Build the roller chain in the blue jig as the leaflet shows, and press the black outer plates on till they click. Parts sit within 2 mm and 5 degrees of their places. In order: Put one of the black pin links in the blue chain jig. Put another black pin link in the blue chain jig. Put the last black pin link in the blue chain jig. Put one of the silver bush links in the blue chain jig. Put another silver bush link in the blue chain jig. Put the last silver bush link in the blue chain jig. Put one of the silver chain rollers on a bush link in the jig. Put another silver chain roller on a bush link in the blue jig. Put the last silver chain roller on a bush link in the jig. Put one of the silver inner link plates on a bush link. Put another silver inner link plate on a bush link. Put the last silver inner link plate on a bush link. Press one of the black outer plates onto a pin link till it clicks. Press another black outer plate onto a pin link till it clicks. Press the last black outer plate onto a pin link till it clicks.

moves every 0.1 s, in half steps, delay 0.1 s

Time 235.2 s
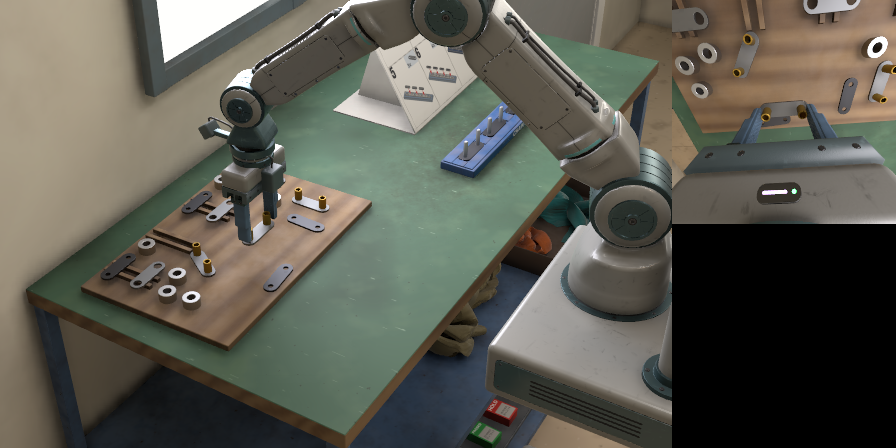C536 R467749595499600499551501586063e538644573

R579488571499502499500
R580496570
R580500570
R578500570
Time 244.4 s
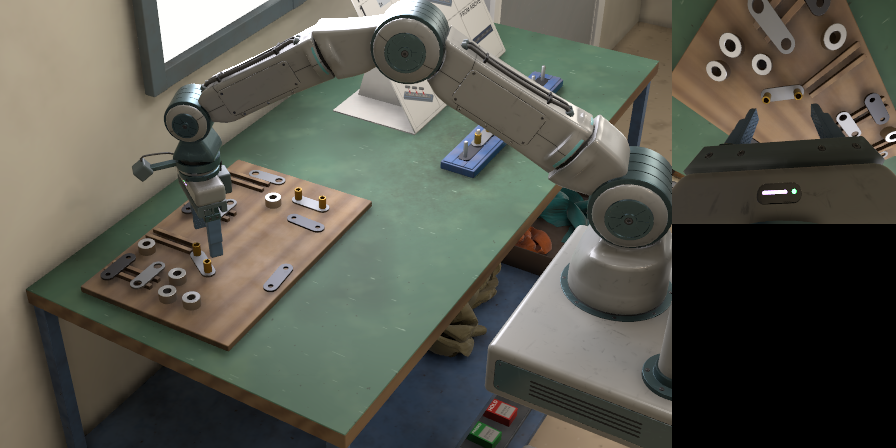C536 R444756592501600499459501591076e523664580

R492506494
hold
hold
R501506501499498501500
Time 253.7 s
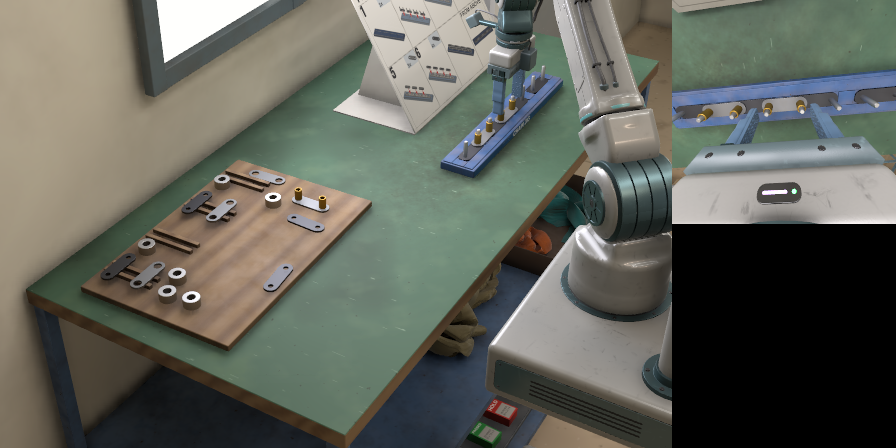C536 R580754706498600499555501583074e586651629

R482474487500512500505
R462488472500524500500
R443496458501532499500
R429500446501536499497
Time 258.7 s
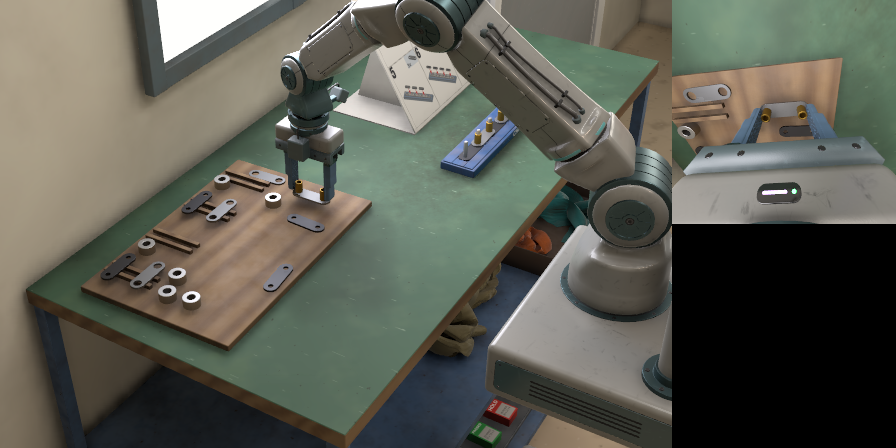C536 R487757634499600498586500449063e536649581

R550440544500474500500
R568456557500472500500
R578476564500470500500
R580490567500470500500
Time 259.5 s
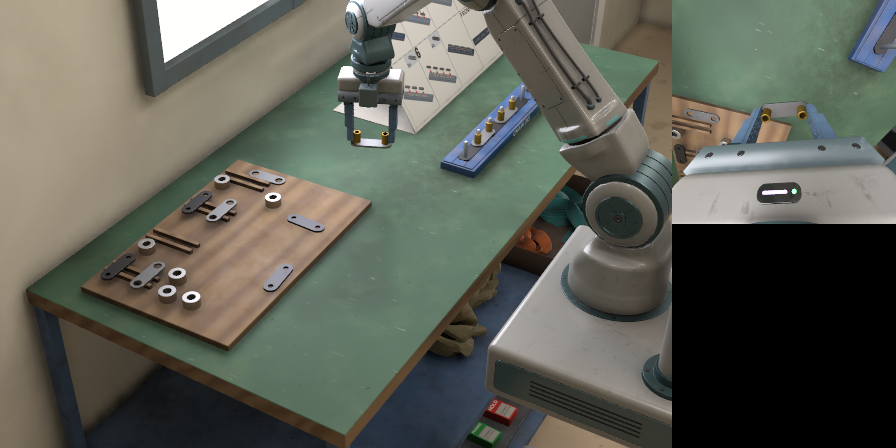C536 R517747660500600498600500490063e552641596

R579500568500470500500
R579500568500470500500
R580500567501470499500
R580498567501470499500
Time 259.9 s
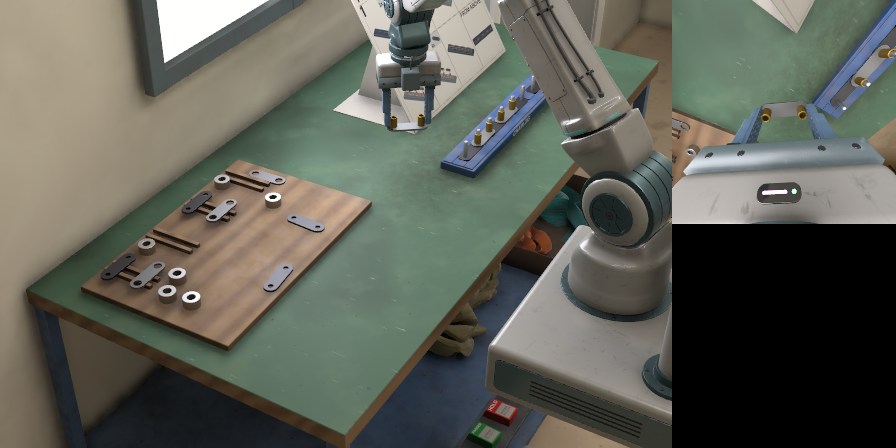C536 R531747673500600498600500510063e558642603

R580500567500470500500e533512543
R579500568500470500500e533516546
R579500568500470500500e536518546
R579498568501470501500e538520546
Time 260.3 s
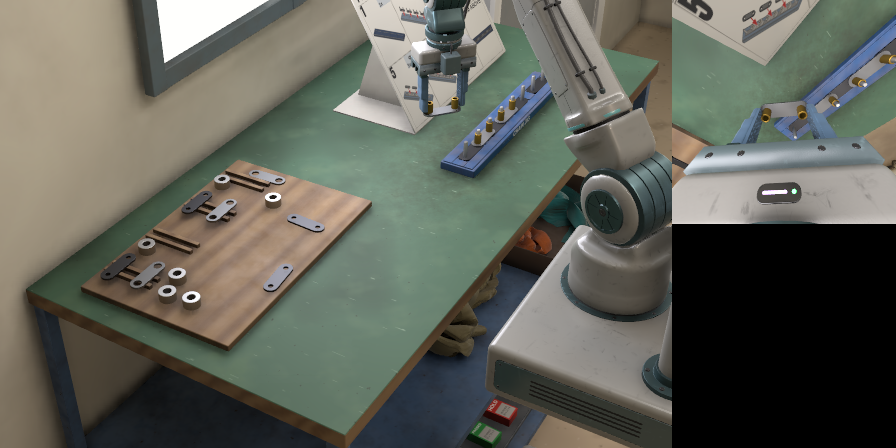C536 R550747690500600499594500534063e567645615

R580500567501470501500
R580500567500468500500
R579500568501468499500
R579500568500470500500
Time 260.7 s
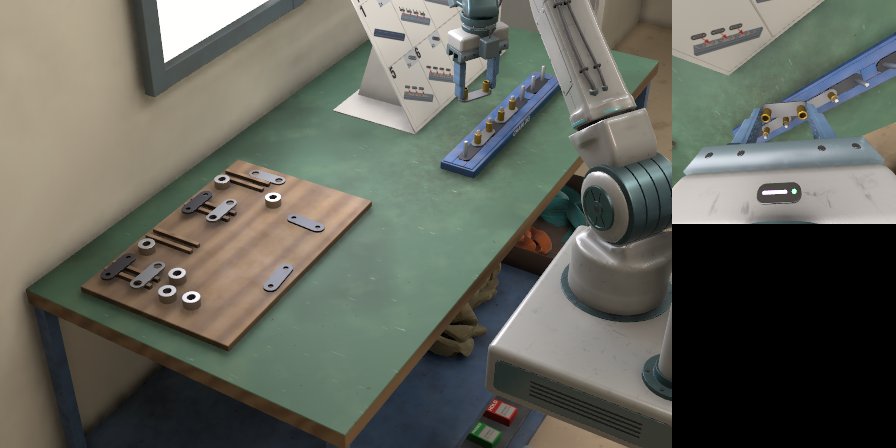C536 R567747704500600499583501555063e576651626

R579500568500470500500
R579504568500470500500
R578506567500470500500
R569512558501470501500
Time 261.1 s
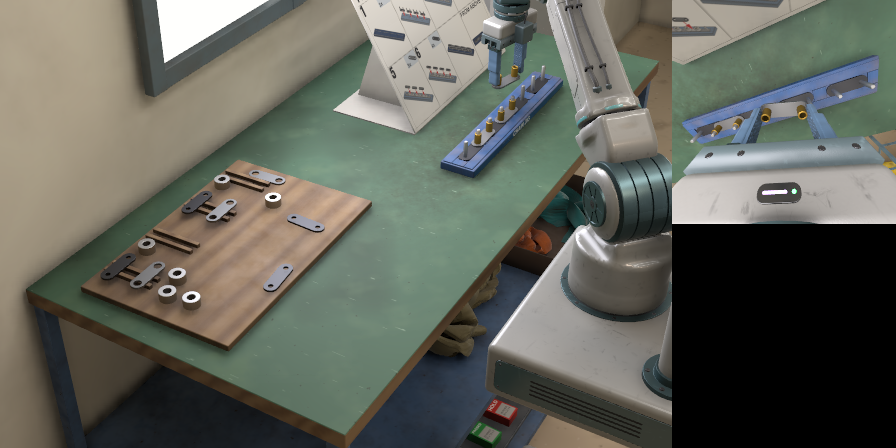C536 R582748717500600499571501570063e584658634

R560516551503472500500
R539514535501478499500
R521508519500486500500
R508502506500494500500
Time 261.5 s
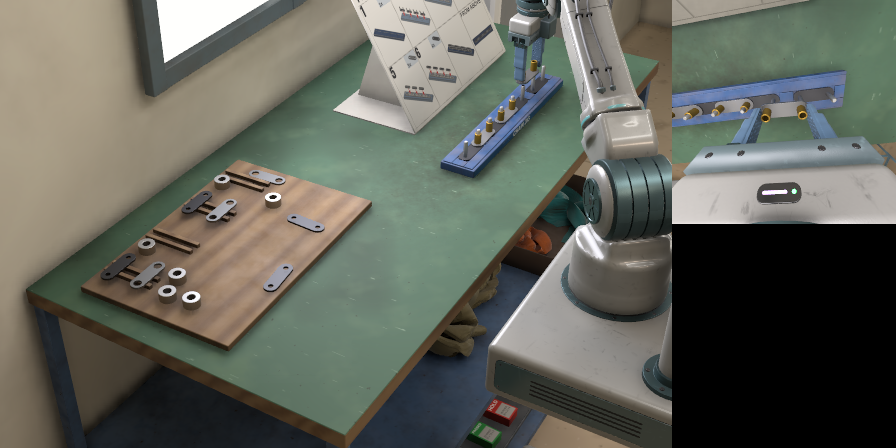C536 R594751727499600499556501583063e593669642

hold
hold
R497500500
hold
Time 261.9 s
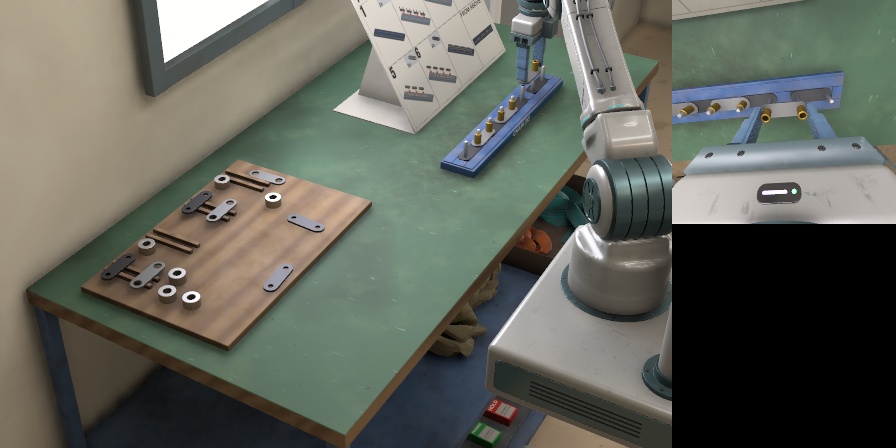C536 R594751727499600500556501583063e593669642

hold
R497500500
hold
R500498500500498500500
R500498500
hold
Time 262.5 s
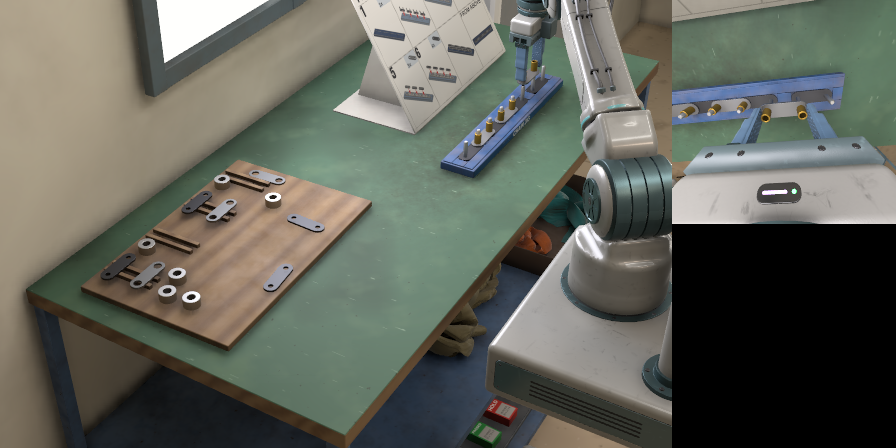C536 R594751727499600500555501583063e593669642

R500502500
R500506500
R501506501500498500500
R500506500
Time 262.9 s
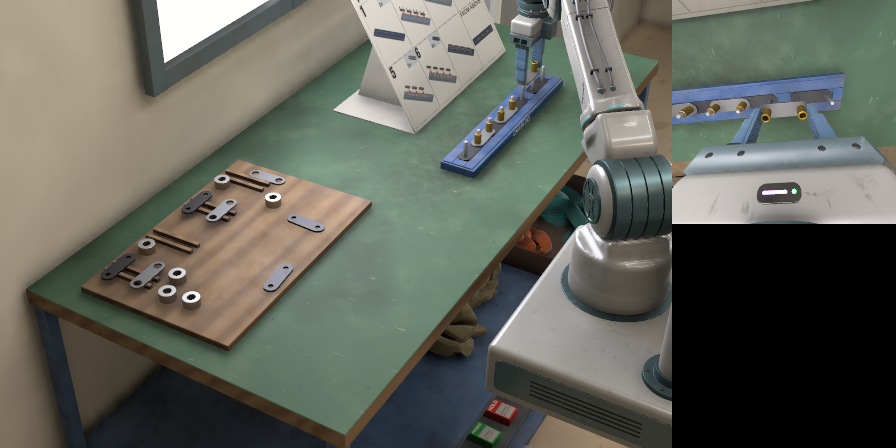C536 R594752727499600500555501584063e593670643

R500506500
R500506500
R500504500
R501504499
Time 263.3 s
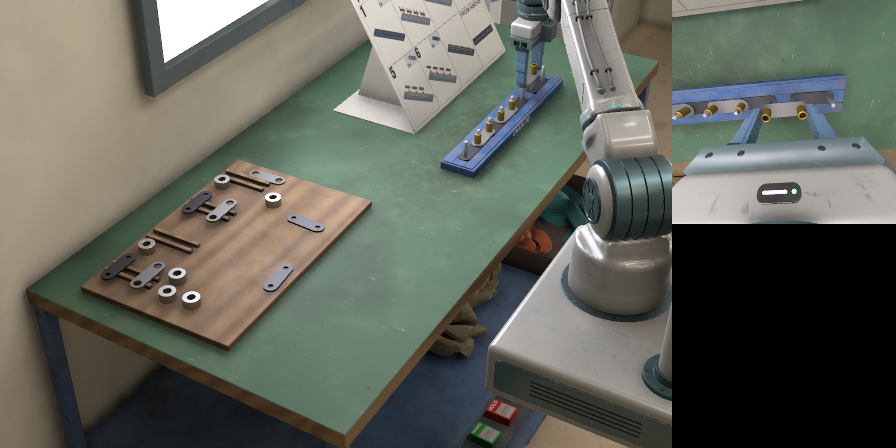C536 R594753727499600500554501584063e593670643

R500506497
R500508500
R500510500
R500512500
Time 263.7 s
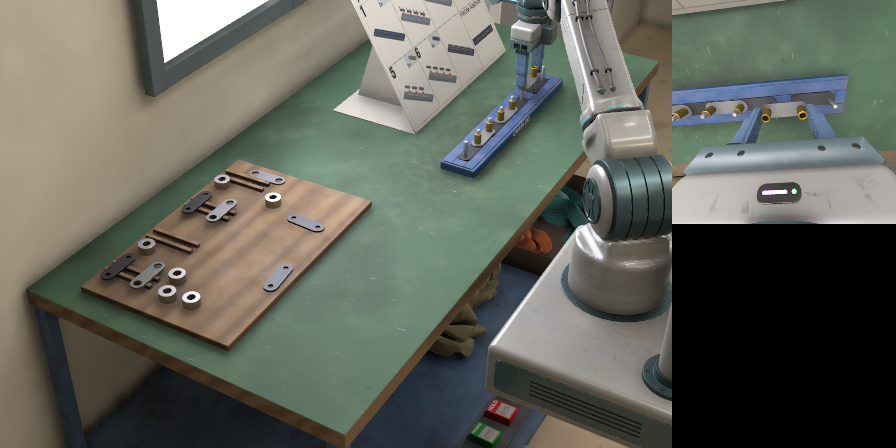C536 R594755727499600500554501584063e593671643

R500512500
R499512499
R499512499
R500510500
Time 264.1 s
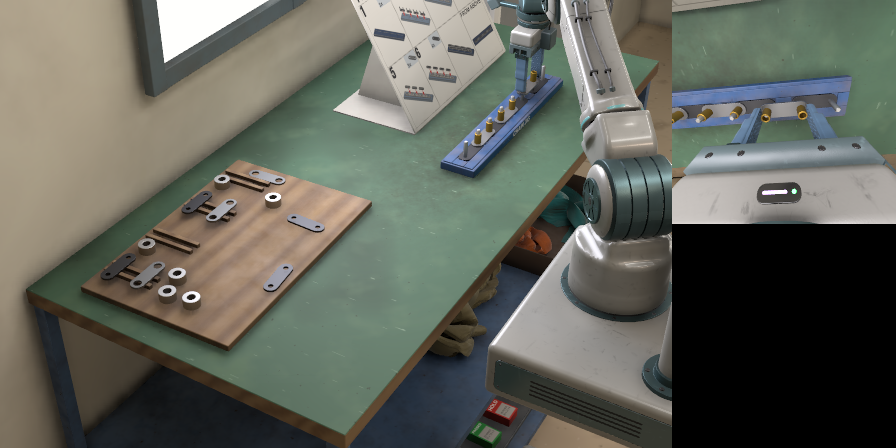C536 R594757727499600500554501584063e593671644

R500510500
R500510500
R500512500
R500510500
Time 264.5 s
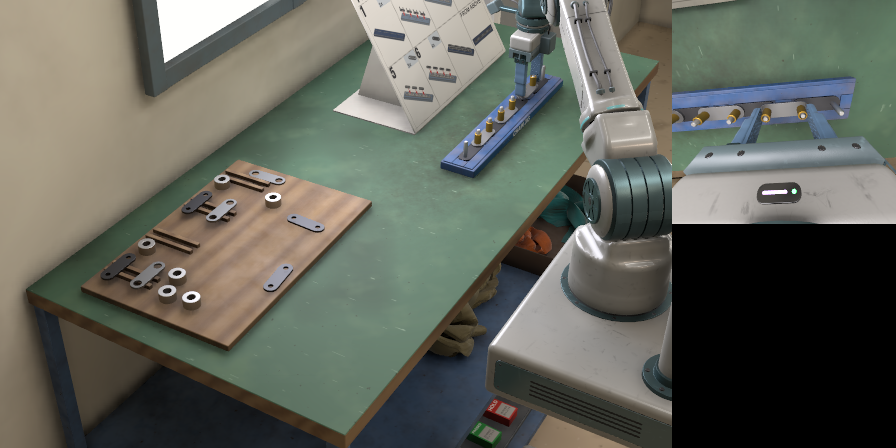C536 R594760727499600500554501584063e593673644

R500508500
hold
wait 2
R500502500500500500514
R500502500500500500511
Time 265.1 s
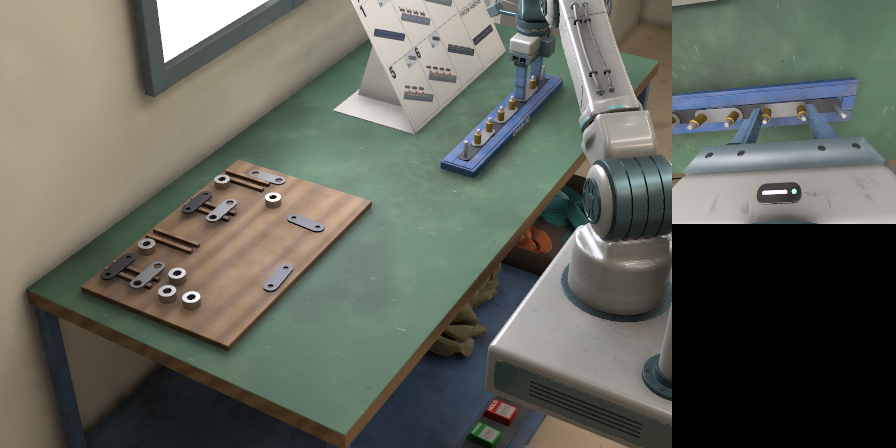C536 R594761727499600500554501584063e593673644

hold
hold
hold
R499492499
R499484499
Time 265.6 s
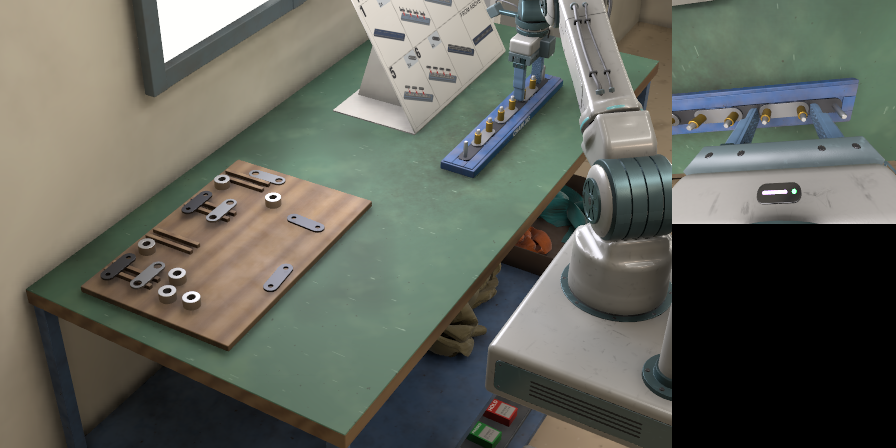C536 R594761727499600500554501584074e593673644

R500466500
R500450500
R497450497
R489464491500500500467
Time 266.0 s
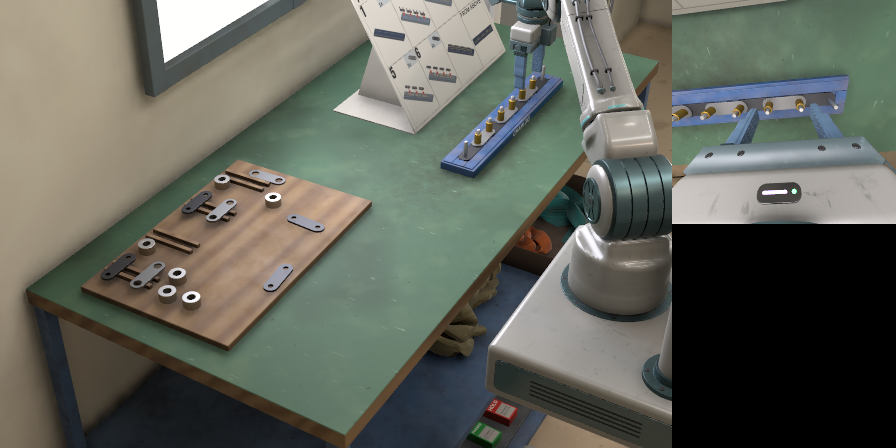C536 R593752727499600500554501584074e593669642

R472482480
R453494465
R433498450
R422500442
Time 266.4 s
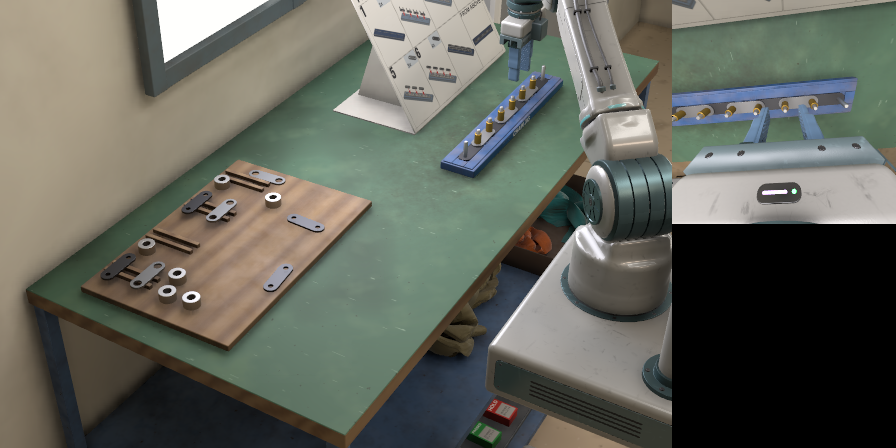C536 R584750720499600500554501584041e588662637

R418500437
R415498437
R415498437
R415500437
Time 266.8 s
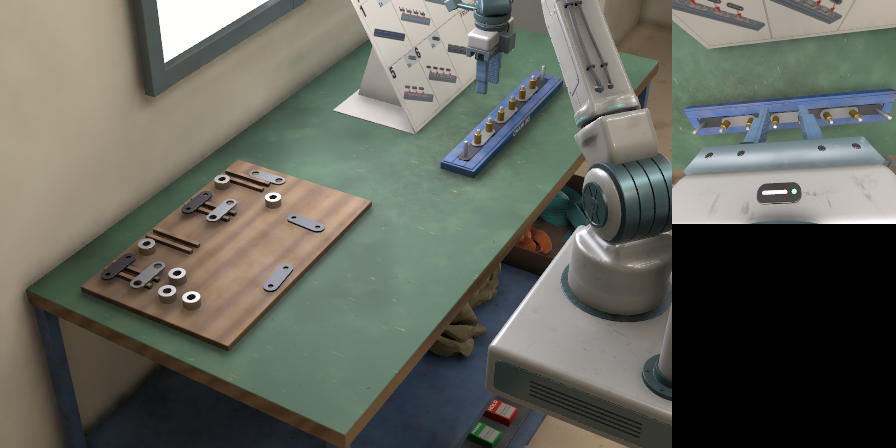C536 R566750707500600500554500584041e579653629

R415500437
R415500437
R415500437
R415500437
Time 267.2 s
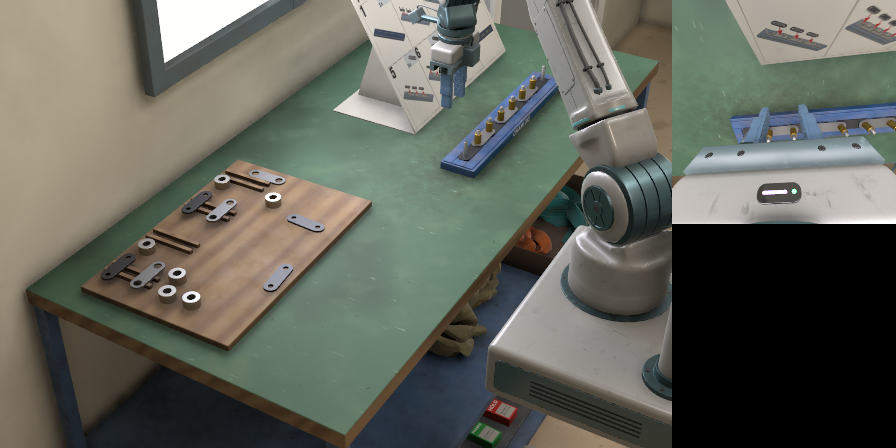C536 R548750693500600499554500584041e571648620

R415498437
R415500437499500501500e458488462
R415500437
R415500437
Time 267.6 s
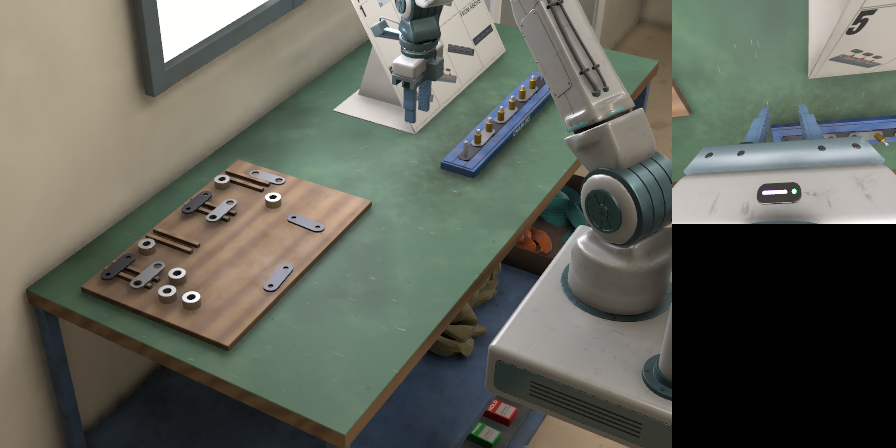C536 R530750679499600499554501584041e563645612

R417500439
R414500438
R412500437
R415500437
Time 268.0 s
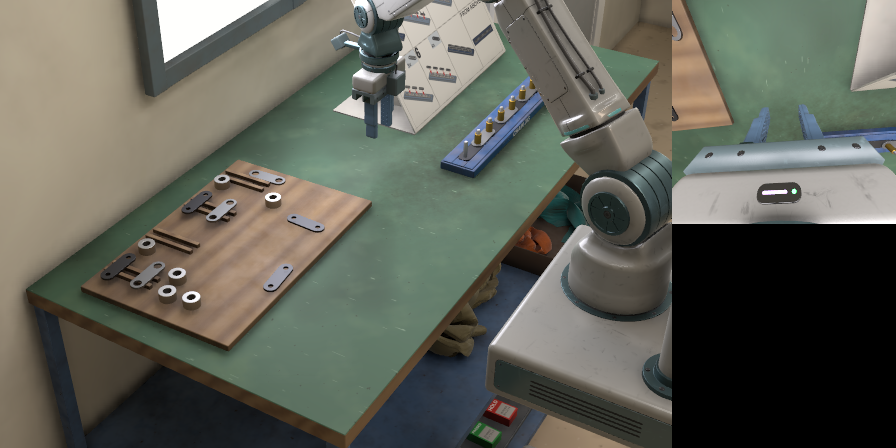C536 R511750666500600499554501584041e555645605

R415500437
R415500437
R415502437
R415506437
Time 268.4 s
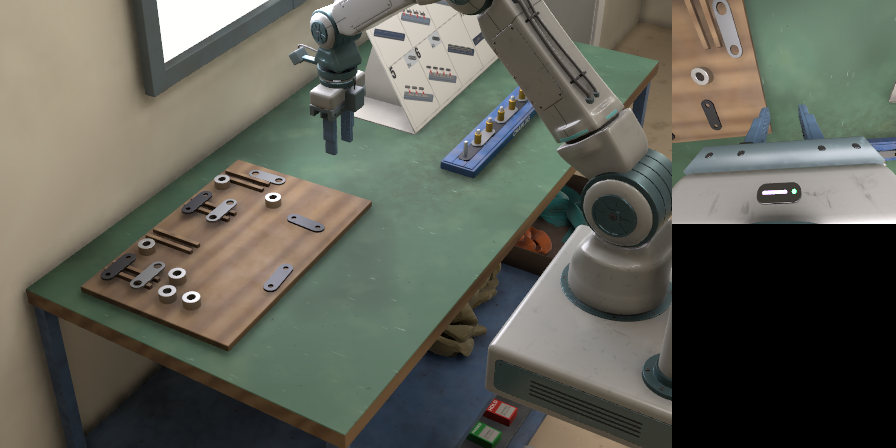C536 R493750652500600499554501584041e547647599

R415516437
R414526438
R421532443
R430534450
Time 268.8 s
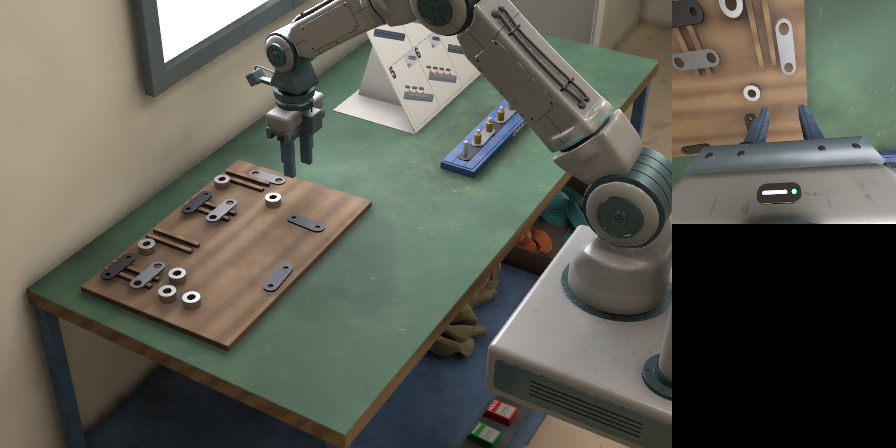C536 R476755639500600498554501584041e537653594

R451526463
R471516478
R489506491
R497502497
